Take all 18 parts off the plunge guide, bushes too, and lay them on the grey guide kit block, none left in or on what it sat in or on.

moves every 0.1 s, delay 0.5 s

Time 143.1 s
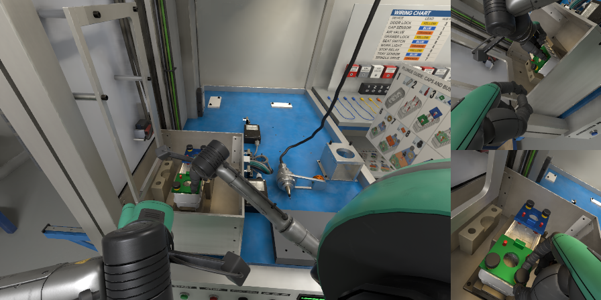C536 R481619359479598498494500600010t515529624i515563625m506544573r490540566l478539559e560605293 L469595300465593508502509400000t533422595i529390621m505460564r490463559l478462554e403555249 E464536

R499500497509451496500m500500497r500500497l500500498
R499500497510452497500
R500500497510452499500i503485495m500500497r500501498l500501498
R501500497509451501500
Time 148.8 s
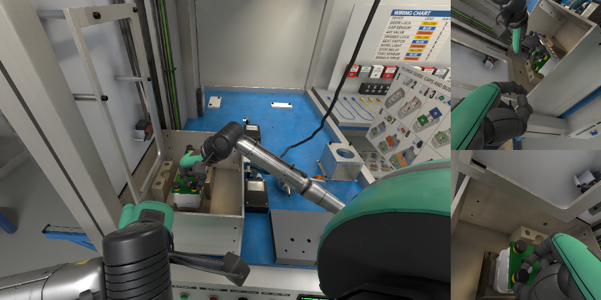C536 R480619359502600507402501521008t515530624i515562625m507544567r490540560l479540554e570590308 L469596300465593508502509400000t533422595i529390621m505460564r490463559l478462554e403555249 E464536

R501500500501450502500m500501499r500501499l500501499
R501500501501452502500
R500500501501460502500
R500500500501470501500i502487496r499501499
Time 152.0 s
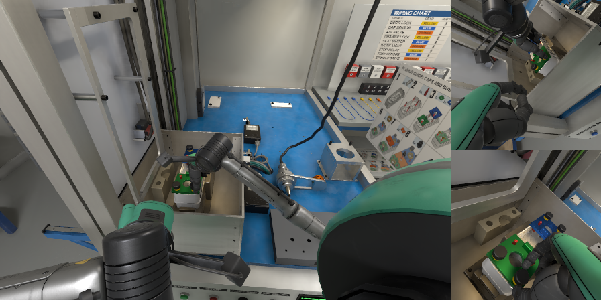C536 R480619359482598498489500599015t515526625i516568625m506543572r490541566l478539559e559605293 L469595300465593508502509400000t533422595i529390621m505460564r490463559l478462554e403555249 E464536

Rt500503500i499499500
R501500501t500506500i499496500
R501500501501498500500t500506500i500496500
R500500501501496500500t500501500i500495500
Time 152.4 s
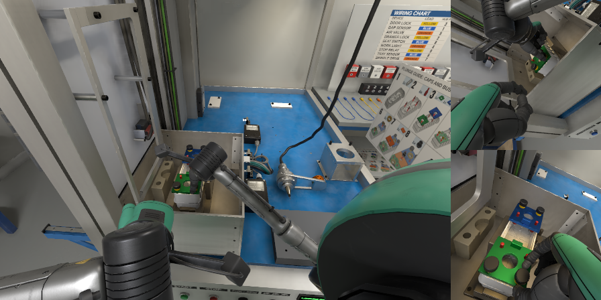C536 R480619358474597503513500599015t515526625i516568625m506543574r490541566l478539559e556607290 L469595300465593508502509400000t533422595i529390621m505460564r490463559l478462554e403555249 E464536

R500500501500493499500i500495500
R500500502500485496500t500504499i500499500
R499500502500475494500t501510497i501494498m500500499r500500499
R498500501501465492500t501516495i502489496m500500497r500500497l501500497
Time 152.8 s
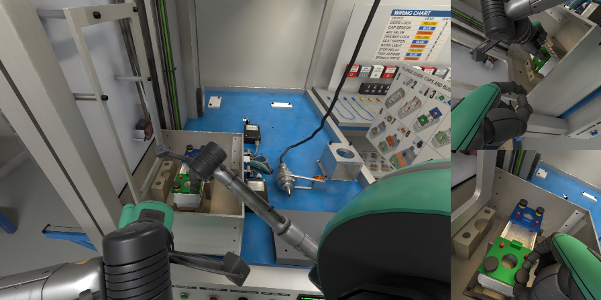C536 R481619359474597503512500599011t515529625i515566625m507543574r490541566l478539559e556607290 L469595300465593508502509400000t533422595i529390621m505460564r490463559l478462554e403555249 E464536

R498499501503456491500t501519494i503485495
R498499501505452491500t500518495m500500497r500500497
R497499501507452492500m500500497r500500497l501501498
R498499500508452494500m500500497l501501498
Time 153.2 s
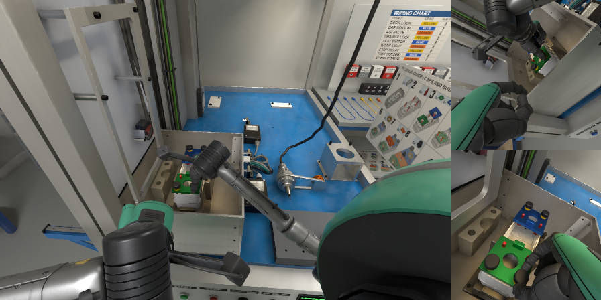C536 R481619359478598499495500600010t515529625i515564626m506543574r490541566l478539559e560605293 L469595300465593508502509400000t533422595i529390621m505460564r490463559l478462554e403555249 E464536

R498499499509451495500m500500497r500500497l500501498
R499500498510451497500
R500500498510452499500m500500497r500501497l500500498
R500500498510452500500
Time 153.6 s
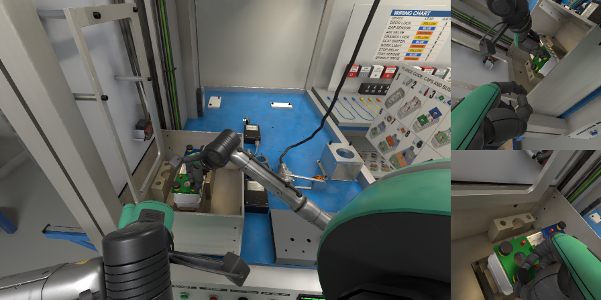C536 R480619359495600495435500576007t516531624i516563625m507543571r490540562l479539556e568596302 L469595300465593508502509400000t533422595i529390621m505460564r490463559l478462554e403555249 E464536

R501500499508451502500m500500497r500501498l500501498
R501500499505450502500
R501500500503450502500t500516495m500501498r500501498
R501500500502450502500
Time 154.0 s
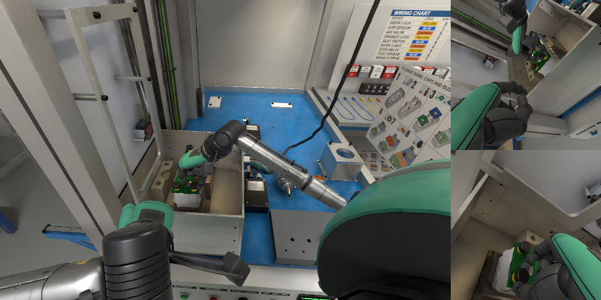C536 R480619359502600508401500514007t516531625i516563625m507544567r490540559l478541554e571589309 L469595300465593508502509400000t533422595i529390621m505460564r490463559l478462554e403555249 E464536

R500500500501451502500
R500500500501458501500
R500500500501468501500
R500500500500482500500
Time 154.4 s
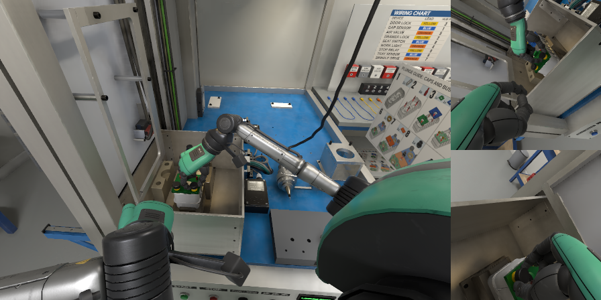C536 R480619359490598516417501444007t516531625i516563625m507544564r490541557l478541552e563585316 L469595300465593508502509400000t533422595i529390621m505460564r490463559l478462554e403555249 E464536

R500500499500493500500
hold
hold
R499498499500504500500t501513496i501488496r500501500
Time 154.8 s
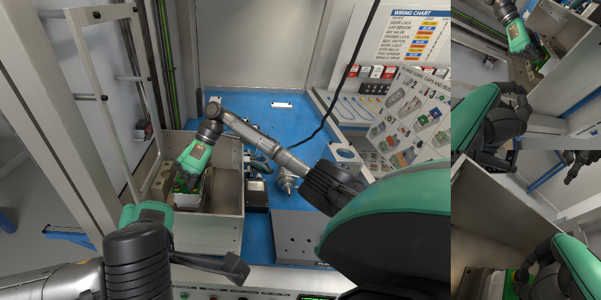C536 R480619359479597507468500405008t516531625i516563625m507545563r490542556l478542551e550580322 L469595300465593508502509400000t533422595i529390621m505460564r490463559l478462554e403555249 E464536

R499497498500510501500t500505499i500495499
R499498498501521502500t500499500i500501500r500499500e525507493
R500499498502532503500r500499500
R500499498503544504500t500499500i500502500
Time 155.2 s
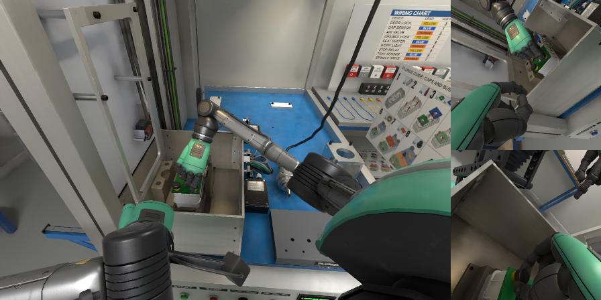C536 R480619359478597505479500402008t516531625i516563625m507545563r490542556l478542551e548579322 L469595300465593508502509400000t533422595i529390621m505460564r490463559l478462554e403555249 E464536

R500500498503553504500t500499500i500503500
R499500498502555503500t500498500i500503500
R498499499500555501500
R497499500496555501500t501498500m500499504r500499502l500499502e512509485
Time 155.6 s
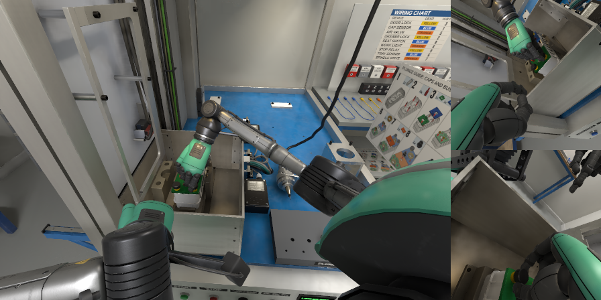C537 R480619358478597511457501410011t516529625i516564625m507545563r490542556l478542551e558582319 L469595300465593508502509400000t533422595i529390621m505460564r490463559l478462554e403555249 E464536

R497499502492555501500t500499500i499500500m500499507r500499506l500499504
R498499504488555503500m500499507l500499503
R500500504487556506500m500500506l501498503
R502500503487556509500m500500502r500500502l501498503e478525484
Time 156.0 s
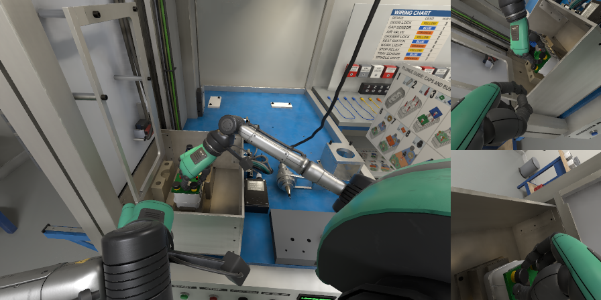C536 R480619359491596527406501465014t515527625i516567625m507545563r490542556l478542551e574585310 L469595300465593508502509400000t533422595i529390621m505460564r490463559l478462554e403555249 E464536

R503500503488555511500t500500499m499500502r500500502l501499504
R504501502490554515500m499500502r500500502
R504501500493553517500r500500502
R504501499496544515500r500500502
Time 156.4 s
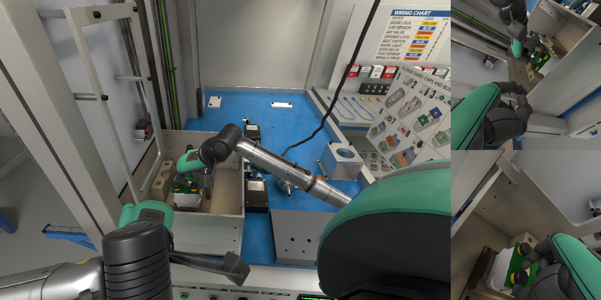C536 R480619359506599513411499545015t515526625i515568625m507543570r490541562l478540555e571592305 L469595300465593508502509400000t533422595i529390621m505460564r490463559l478462554e403555249 E464536

R503501499499533511500
R502502499500519505500
R501501500500507501500
hold
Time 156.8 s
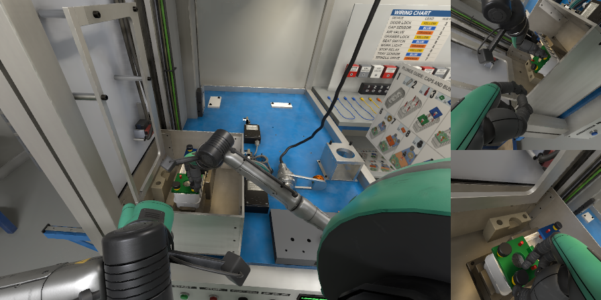C536 R480618359488599497472499596014t515526624i515568625m506543573r490541564l479539559e561603296 L469595300465593508502509400000t533422595i529390621m505460564r490463559l478462554e403555249 E464536

hold
R500501499t500501500i500498500
R500501499499498499500t500504500i500495500
R500500499499496499500i500495500
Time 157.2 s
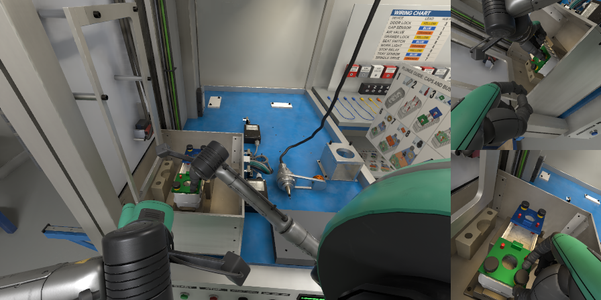C536 R481619359473596504512500599015t515526624i515568625m506543574r490541566l479539559e557607291 L469595300465593508502509400000t533422595i529390621m505460564r490463559l478462554e403555249 E464536

R500500501500493498500i500494500
R499500501500484496500t500499500i500498499
R498500501501474494500t500505499i501493498r500500499
R498500501502463493500t501512497i502488496m500500497r500500497l500500498
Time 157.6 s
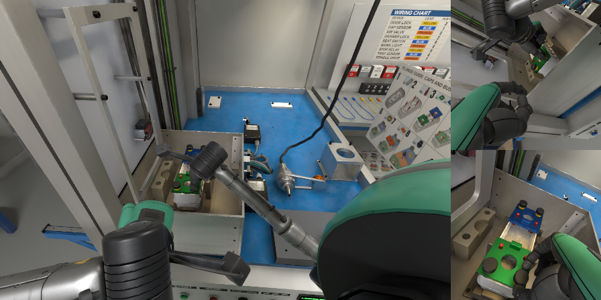C536 R481619359474596503512500599014t515527624i515567626m506543574r490541566l479539559e557607291 L469595300465593508502509400000t533422595i529390621m505460564r490463559l478462554e403555249 E464536

R498499501503456491500t501515496i502484495l501500497
R497499500505453491500m500500497r500500497
R497499499506452492500t500515496m500500497r500500497l501501497
R498499498508451494500m500500497
